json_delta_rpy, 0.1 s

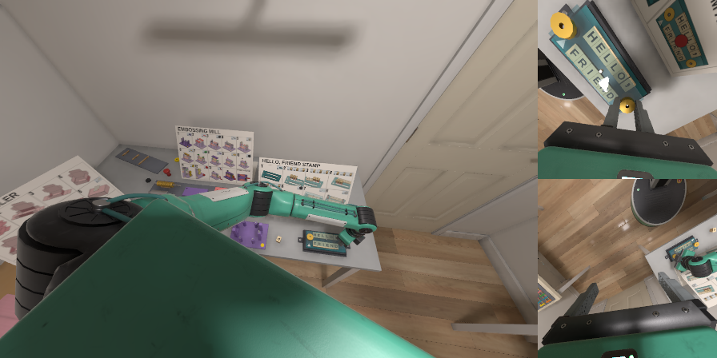R 406 -413 494, 0 0 -100, 0 100 0, 110. L 509 -118 57, 0 0 -100, 91 -42 0, 25. Base. Head 29 52. Camera 121 33 827, 54 30 -78, 48 -88 0

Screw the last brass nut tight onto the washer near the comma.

{"left": {"position": {"x": -0.4, "y": -0.2, "z": -0.1}, "rotation": {"roll": 0.0, "pitch": 0.0, "yaw": -11.2}, "grip": 0.00}}
